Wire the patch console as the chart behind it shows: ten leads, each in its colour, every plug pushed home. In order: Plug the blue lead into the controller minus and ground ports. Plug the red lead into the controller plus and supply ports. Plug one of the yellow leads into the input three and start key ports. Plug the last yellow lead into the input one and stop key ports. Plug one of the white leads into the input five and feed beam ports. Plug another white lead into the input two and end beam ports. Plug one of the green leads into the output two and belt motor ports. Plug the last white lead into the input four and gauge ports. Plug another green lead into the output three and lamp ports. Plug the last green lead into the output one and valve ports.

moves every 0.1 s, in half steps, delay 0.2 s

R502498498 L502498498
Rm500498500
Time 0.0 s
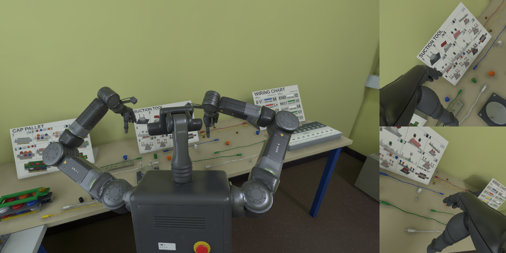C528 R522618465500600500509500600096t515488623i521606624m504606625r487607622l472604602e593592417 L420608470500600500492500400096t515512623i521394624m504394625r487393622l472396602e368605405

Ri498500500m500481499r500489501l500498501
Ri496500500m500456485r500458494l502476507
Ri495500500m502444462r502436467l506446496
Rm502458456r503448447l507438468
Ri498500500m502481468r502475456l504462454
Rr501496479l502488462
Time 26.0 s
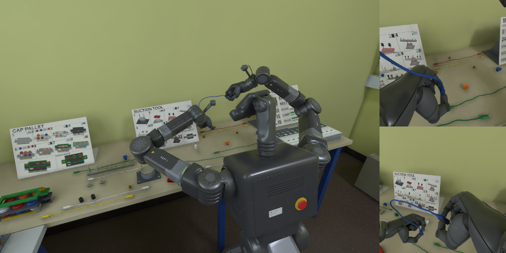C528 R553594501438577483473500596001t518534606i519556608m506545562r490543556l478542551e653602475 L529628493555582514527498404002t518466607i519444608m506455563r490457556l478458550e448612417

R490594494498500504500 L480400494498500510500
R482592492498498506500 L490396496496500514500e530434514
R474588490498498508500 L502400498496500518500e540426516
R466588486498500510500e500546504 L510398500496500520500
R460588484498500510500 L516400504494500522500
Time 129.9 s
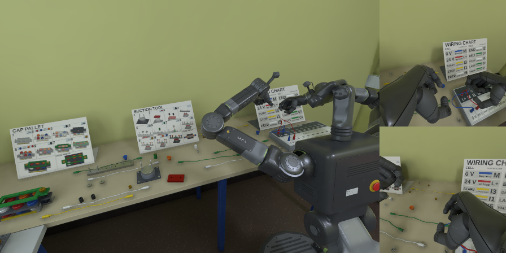C528 R634617505437576484476500597012t518528607i518566608m506543574r490541566l478539560e748597480 L610600499563576516524501403012t517472606i517434608m506457574r490460566l479461559e524593427

B529465570
B532462575
B533461578
B532462576
B531464574
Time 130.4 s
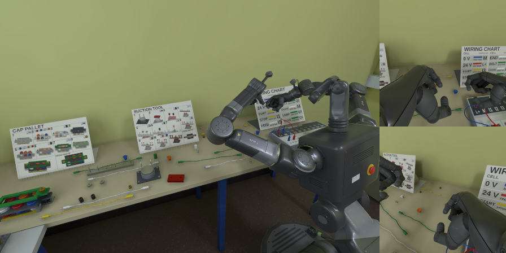C528 R620618517443576470454500589012t518528607i518566608m506543574r490541566l478539560e736597518 L597600505557576530546501411012t517472606i517434608m506457574r490460566l479461559e531593415

B528467567
B525470559
B520475549
B515482536
B509488523
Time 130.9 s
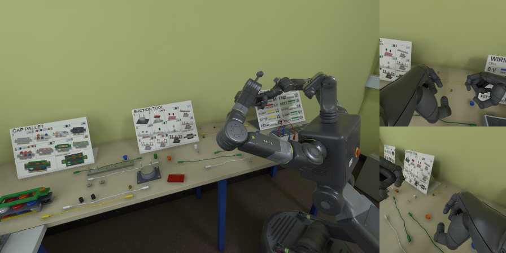C528 R601618525452576456433501574012t518528607i518566608m506543574r490541566l478539560e713597556 L582600509548576544567501426012t517472606i517434608m506457574r490460566l479461559e540593404

hold
hold
hold
hold
hold
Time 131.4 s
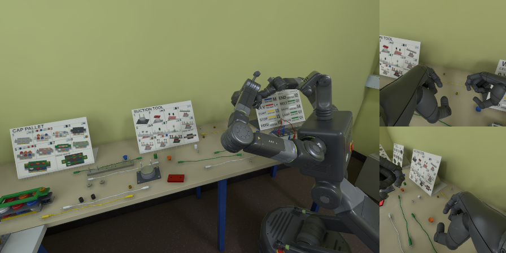C528 R595618527456576453428501569012t518528607i518566608m506543574r490541566l478539560e704597566 L577600509544576547572501431012t517472606i517434608m506457574r490460566l479461559e544593401

hold
hold
hold
R504506510504504494500t499497500i499503500 L500500492t500503500i500497500
R508516524510508486500t499495500i499504500 L498502486t500505500i500496500
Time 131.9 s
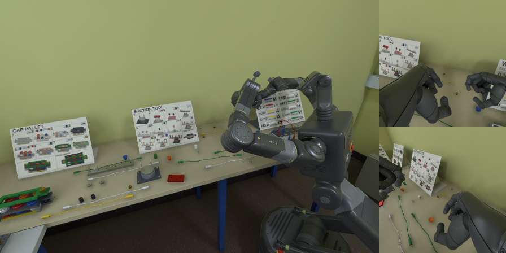C528 R595618527456576453428501569012t518528607i518566608m506543574r490541566l478539560e704597566 L577600509544576547572500431012t517472606i517434608m506457574r490460566l479461559e544593401

R510526536514512478500 L496504480t500504500
R512532542516514474500 L496504476
R514534546518516470500 L496504472
R514534548520516470500 L498504472
R512534546520514472500 L496506474
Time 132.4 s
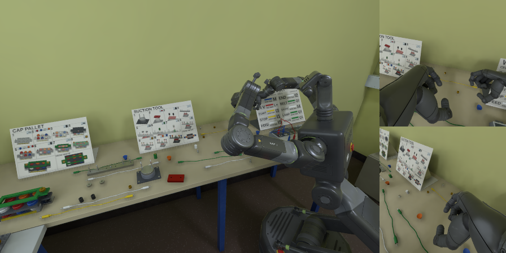C528 R597625535466587464435505576018t517523607i517570608m506544574r490541566l478539560e701594565 L576602504544576547573501431018t517476606i517430608m506456575r490460566l479461559e543596396

R512536546518516472500 L496506474
R512536548518516470500e470478490 L496504474
R512534548520516470500e466480490 L496504474
R512534546520514472500e464488492 L496506474
R512538546518516472500e462494494 L496506474
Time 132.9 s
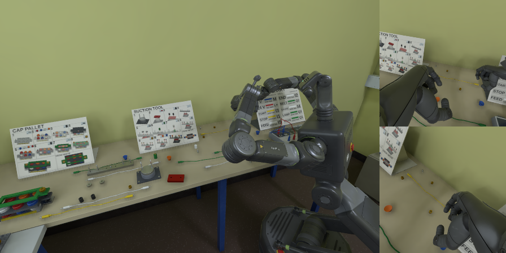C528 R601634548485597481447508584019t517523607i517570608m506544574r490541566l478539560e696591564 L575603498544576547572501431018t517476606i517430608m506456575r490460566l479461559e544598391

R512538548518516472500e460496494 L498504474
R512538548520516472500e456496492 L496504474
R512538548520514472500e454496490 L496506474
R512538548518514472500 L496506476
R514544552518514472500 L498504476
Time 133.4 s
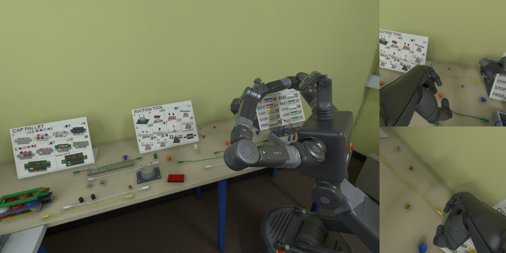C528 R605644561510599497461506592019t517523607i517570608m506544574r490541566l478539560e686589562 L573605492544576547573501431018t517476606i517430608m506456575r490460566l479461559e544601384

R514552554516514476500 L498504476
R514556550510508484500 L498504474
R514556544506504492500 L498504476
R514550536 L498504478
R512540526 L500502484
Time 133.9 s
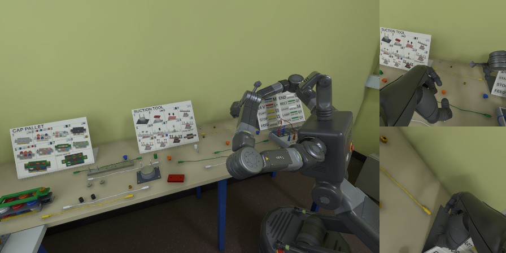C528 R609657575532594508473501596019t517523607i517570608m506544574r490541566l478539560e677592562 L571607485544576547572501431018t517476606i517430608m506456575r490460566l479461559e546605377

R506522514 L500500490
R504506506
hold
hold
hold
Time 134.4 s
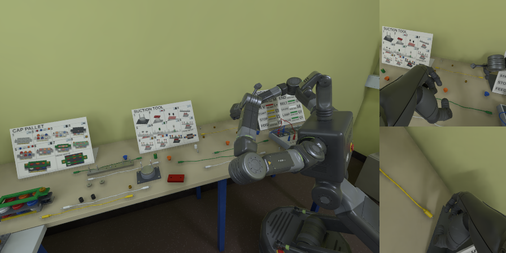C528 R611666581533594509474500596019t517523607i517570608m506544574r490541566l478539560e678597564 L571608482544576547572501431018t517476606i517430608m506456575r490460566l479461559e547607374

hold
L504496500
hold
L504496500
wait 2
R498514508t500503500i500497500
R496532514t500501500i500499500
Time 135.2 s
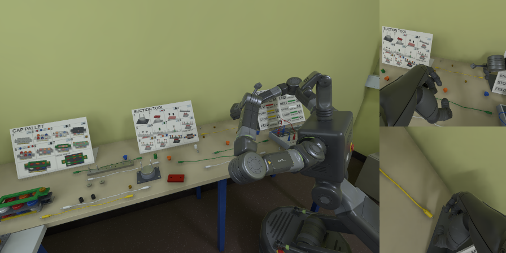C528 R611666581533594509473500596019t517523607i517570608m506544574r490541566l478539560e678597564 L571608482544576547572501431018t517476606i517430608m506456575r490460566l479461559e547607374

R494548518500500502500t500505499i501496499m500500499r500500499l501500499
R494550516t500504500i500497500m500500501r500499500l501500500
R496544510t500502499i500497499m500500499r500500499
R500532502t500499500i500499500m500500501r500500501
R502520500t500499500i500498500
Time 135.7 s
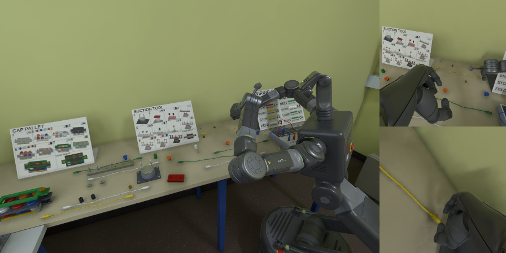C528 R610676585533594509474500596012t517528606i517566608m506543574r491540566l479539559e676602565 L571608482544576547572501431018t517476606i517430608m506456575r490460566l479461559e547607374

R502514500t501504499i501495498m500500498r499500498l500500498
R502508500t500501500i500499500m500501500r499500500l499500500
R502504500i500501501m500500501
R502502498t500499501r500500501l500500501
Ri499503502m500500501
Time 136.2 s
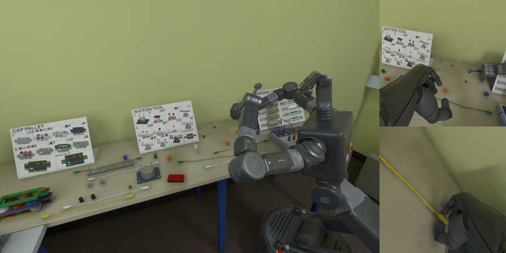C528 R610681585533594509474500596009t517529606i518563606m506544573r490540565l478539559e674605565 L571608482544576547572501431018t517476606i517430608m506456575r490460566l479461559e547607374

hold
hold
R502500500t500505500i500496501
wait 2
Rt500502500i500495500
Rt500502500
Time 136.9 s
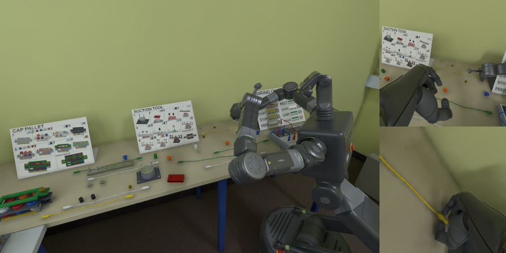C528 R609680585532594509474500596006t517532606i518562607m506543574r490540566l479539559e674605565 L571608482544576547572501431018t517476606i517430608m506456575r490460566l479461559e547607374

Ri500496500
Rt500498500i500500501
Rt500500499i500498499m500500499r500500499l500500499
Rt501503498i501496498m500500497r500500497l501500497
hold
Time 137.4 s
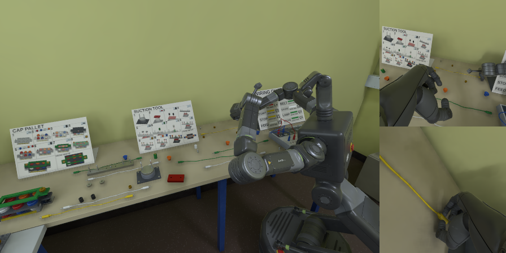C528 R609680585532594509474500596002t517534606i518558607m506543574r490540566l479539559e674605565 L571608482544576547572501431018t517476606i517430608m506456575r490460566l479461559e547607374

Rt501504499m500500497r500500497
Ri500496499m500500497r500500497l501500498
R502498500m500500497l501500498
R502492500m500500497r500500497l500500498
R500486498t500504498m500500497r500500497l500500498
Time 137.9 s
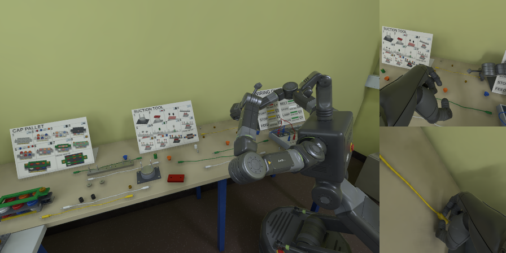C528 R609681585532594509474500596001t518535606i519557607m506544570r490540562l479539556e674605565 L571608482544576547572501431018t517476606i517430608m506456575r490460566l479461559e547607374

R494480496500494500500t500502499i501497499m500500497l500500498
R488480494500484500500i501498499m500501498r500501499l500501499
R484486492500472500500r500502500
R480494490500466500500i500498499m500500501l500501501
R480500488500462500500r500501501
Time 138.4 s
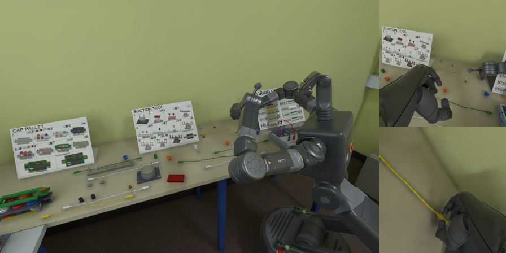C528 R608677584532594511469500595001t518534606i519557608m506544566r490540559l479540553e675603565 L571608482544576547572501431018t517476606i517430608m506456575r490460566l479461559e547607374

R480504490500466502500
R490510494500478502500e502498500
R498514498e498502500
R500512498
R502510500
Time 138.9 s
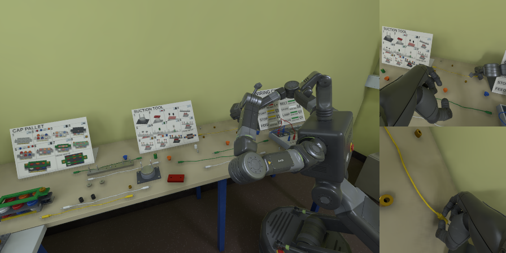C528 R603678583528594519443500582001t518534606i519557607m506544567r490542560l478541554e677603566 L571608482544576547572501431018t517476606i517430608m506456575r490460566l479461559e547607374

R502504500
hold
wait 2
Rt500501500m500500501r500500501
Ri500499500r500500501
Rt500499500i500501500m500500499r500500499
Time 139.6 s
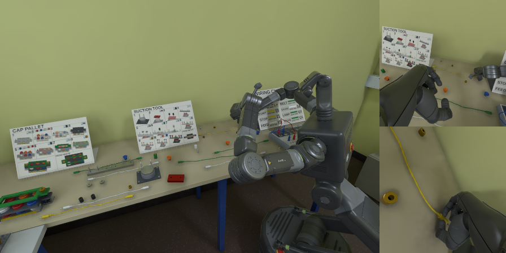C528 R602680582527594520443500582001t518534606i519557607m506544567r490542560l478541554e676604566 L571608482544576547572501431018t517476606i517430608m506456575r490460566l479461559e547607374

Rt500499500i500502500m500500499r500500499
Rt500498500i500503500
R502500500t500497500
Rt500494500i499507500m500500502r500500501l500500501
Rt500493502i499508501m500500504r500499503l500499502
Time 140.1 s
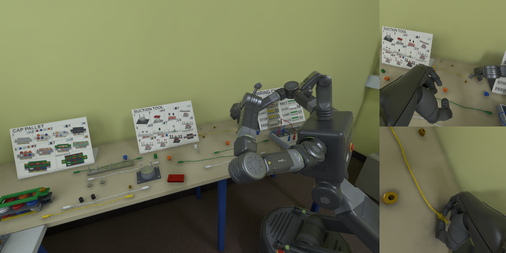C528 R602681582527594519443500582004t518533606i519559607m506544566r490542559l478541554e676604566 L571608482544576547572501431018t517476606i517430608m506456575r490460566l479461559e547607374

Rt500495500i499508501m500500506r500498503l500499504
Ri499505501m500500505r500498503
Rt500499500m500500504r500499503l501499503
Rt500501500i500501501r500500503
Rt500504499i500497499m500500499r500501501l501500500
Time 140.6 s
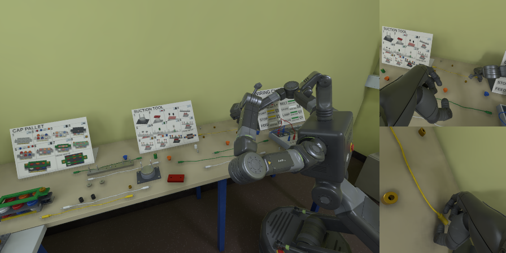C528 R602681582527594519443500582014t518526606i518567607m506544572r490540563l478540558e676604566 L571608482544576547572501431018t517476606i517430608m506456575r490460566l479461559e547607374

R502494500t500505499i501495499m500500497r500500497l500500497
R502486500t500504499l501500497
R502476500t500503499m500500497r500500497l501500497
R504470500498500502500t500498501i499502501m500500503r499501504l500500502
R508464496492498510500i499503502r499501504
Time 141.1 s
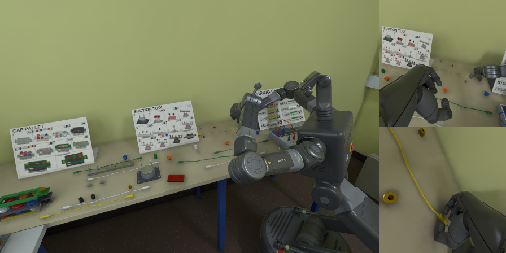C528 R602680582527594519443500582008t518530605i518563606m506544571r491540562l479539557e677604566 L571608482544576547572500431018t517476606i517430608m506456575r490460566l479461559e547607374

R512460492484498522500
R516460492480498528500r500500501l500500502
R518462492478498528500
R516466490480496524500
R510472492484498520500
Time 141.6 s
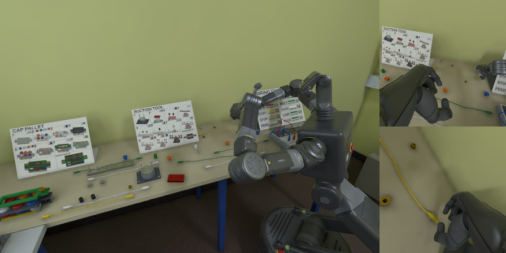C528 R604671581515598511442500581011t518529606i517566608m507543574r490540566l479539559e688602567 L571608482544576547572501431018t517476606i517430608m506456575r490460566l479461559e547607374

R506484496492500512500
hold
hold
R494516504500504500500
R488534506498508500500
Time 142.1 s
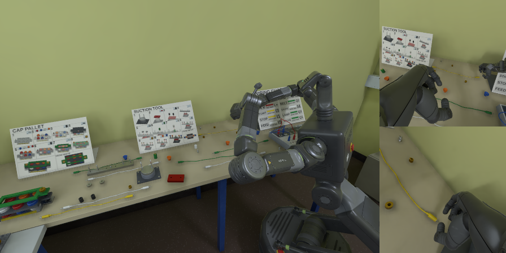C528 R606666579500600500441500580011t518528606i517566608m507543574r490540566l479539560e699603568 L571608482544576547572501431018t517476606i517430608m506456575r490460566l479461559e547607374

R486548508498512500500
R488550510500512500500 L502498500
R492542506500508500500e478514502
R498532502e486506500
R500520500e492504500
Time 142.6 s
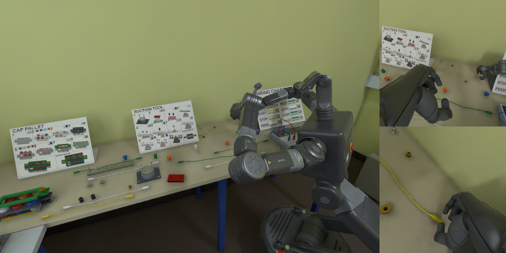C528 R603675581500600499447501585011t518528606i517566608m507543574r490540566l479539560e693607569 L571608482544576547572500431018t517476606i517430608m506456575r490460566l479461559e547607374

R502514498e498510502
R502510498e498510502
R502506500e496502500
Re498500500
hold
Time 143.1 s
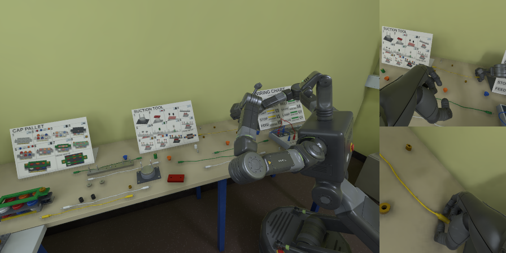C528 R602681581500600499448501585011t518528606i517565607m507543574r490540566l479539560e691609569 L571608482544576547572501431018t517476606i517430608m506456575r490460566l479461559e547607374

hold
Ri500501501
Rt500503500i500498501
Rt500505500i500496501
R502500498
Ri501496500
Rt500502500i501495500
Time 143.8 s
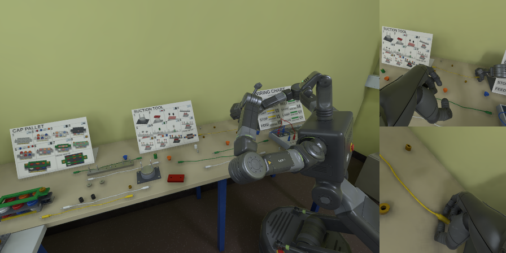C528 R602681582500600500448500585008t518531606i518564607m507543574r490540566l479539560e691609569 L571608482544576547572501431018t517476606i517430608m506456575r490460566l479461559e547607374

hold
Rt500502500i500496500
Rt500499500i499500500
Rt500501498i500498499m500500498r500500499l500500498
Rt501503497i501497498m500500497r500500497l501500497
